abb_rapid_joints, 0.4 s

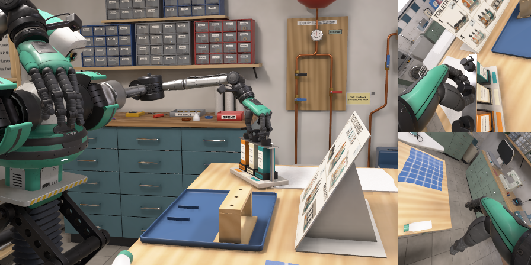R joints 118 84 -71 110 -103 103 -135, 426 -421 336, 0 0 -100, 91 -43 0, 96, tips 15 -12 123, 21 106 124, 4 106 125, -13 107 122, -28 104 102. L joints 120 80 -109 80 108 -60 -26, 536 483 152, 1 1 -100, -93 38 0, 23, tips 23 -27 124, 25 -67 126, 5 -63 125, -10 -43 56, -22 -41 51. Torso joints 258. Camera 964 -1091 435, -37 91 -16, 93 38 -2
T_ROB_R: MoveAbsJ [117.8,83.6,-70.9,110.1,-102.6,102.7,-135.3], vmax, fine, tool0;
T_ROB_R: g_MoveTo 96.0;
T_ROB_R: Set_thumb [15.0,-12.0,123.1];
T_ROB_R: Set_index [21.1,105.7,124.2];
T_ROB_R: Set_middle [4.0,106.2,125.3];
T_ROB_R: Set_ring [-12.5,106.7,121.6];
T_ROB_R: Set_little [-28.2,104.4,102.2];
T_ROB_L: MoveAbsJ [119.5,80.1,-108.9,80.4,108.1,-60.3,-25.9], vmax, fine, tool0;
T_ROB_L: g_MoveTo 23.1;
T_ROB_L: Set_thumb [22.5,-26.7,124.1];
T_ROB_L: Set_index [24.8,-66.5,126.3];
T_ROB_L: Set_middle [5.3,-63.2,125.4];
T_ROB_L: Set_ring [-9.7,-42.7,55.6];
T_ROB_L: Set_little [-21.7,-41.3,51.0];
Set_torso [257.8];

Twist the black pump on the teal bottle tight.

T_ROB_R: MoveAbsJ [117.9,83.8,-70.9,110.2,-102.6,102.7,-135.4], vmax, fine, tool0;
T_ROB_L: MoveAbsJ [121.0,79.7,-107.2,79.8,107.0,-63.6,-23.9], vmax, fine, tool0;
T_ROB_L: g_MoveTo 28.9;
T_ROB_L: Set_thumb [23.8,-23.4,124.4];
T_ROB_L: Set_index [25.1,-70.6,126.6];
T_ROB_L: Set_middle [5.3,-66.9,125.8];
T_ROB_L: Set_ring [-9.8,-42.9,55.2];
T_ROB_L: Set_little [-21.3,-40.8,51.2];
